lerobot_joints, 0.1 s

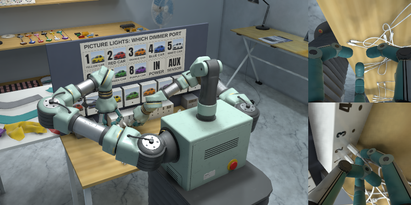R joints 100 17 -120 98 -145 56 100, 622 -12 36, 60 22 -77, -80 23 -56, 16, tips 0 28 101, 9 5 147, -8 5 148. L joints 108 44 -91 113 -113 117 40, 436 203 188, 0 1 -100, 99 17 0, 28, tips 0 22 132, 19 -11 133, -19 -10 132. Torso joints 281. Base. Camera -667 623 924, 76 -45 -47, -51 -86 0
{"right_j1.pos": 99.6, "right_j2.pos": 16.8, "right_j3.pos": -120.4, "right_j4.pos": 98.2, "right_j5.pos": -145.3, "right_j6.pos": 56.0, "right_j7.pos": 99.5, "right_grip.pos": 11, "right_thumb_x.pos": 0.0, "right_thumb_y.pos": 28.3, "right_thumb_z.pos": 101.1, "right_index_x.pos": 8.5, "right_index_y.pos": 5.2, "right_index_z.pos": 147.4, "right_middle_x.pos": -8.3, "right_middle_y.pos": 4.9, "right_middle_z.pos": 147.6, "left_j1.pos": 108.1, "left_j2.pos": 44.1, "left_j3.pos": -91.4, "left_j4.pos": 113.1, "left_j5.pos": -113.2, "left_j6.pos": 117.4, "left_j7.pos": 40.0, "left_grip.pos": 19, "left_thumb_x.pos": 0.0, "left_thumb_y.pos": 21.8, "left_thumb_z.pos": 132.3, "left_index_x.pos": 19.1, "left_index_y.pos": -11.0, "left_index_z.pos": 132.7, "left_middle_x.pos": -18.8, "left_middle_y.pos": -10.5, "left_middle_z.pos": 132.2, "t1.pos": 280.6, "forward.pos": 0.0, "left.pos": 0.0, "turn_left.pos": 0.0}

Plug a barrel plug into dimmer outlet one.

{"right_j1.pos": 99.4, "right_j2.pos": 16.6, "right_j3.pos": -120.3, "right_j4.pos": 96.7, "right_j5.pos": -144.6, "right_j6.pos": 55.3, "right_j7.pos": 98.7, "right_grip.pos": 2, "right_thumb_x.pos": 0.0, "right_thumb_y.pos": 28.1, "right_thumb_z.pos": 100.8, "right_index_x.pos": 3.5, "right_index_y.pos": 4.2, "right_index_z.pos": 144.4, "right_middle_x.pos": -4.3, "right_middle_y.pos": 3.9, "right_middle_z.pos": 144.5, "left_j1.pos": 108.1, "left_j2.pos": 44.0, "left_j3.pos": -91.4, "left_j4.pos": 113.0, "left_j5.pos": -113.2, "left_j6.pos": 117.4, "left_j7.pos": 40.0, "left_grip.pos": 20, "left_thumb_x.pos": 0.0, "left_thumb_y.pos": 22.2, "left_thumb_z.pos": 132.4, "left_index_x.pos": 19.2, "left_index_y.pos": -11.1, "left_index_z.pos": 132.6, "left_middle_x.pos": -18.9, "left_middle_y.pos": -10.5, "left_middle_z.pos": 132.1, "t1.pos": 280.6, "forward.pos": 0.2, "left.pos": 0.0, "turn_left.pos": 0.0}
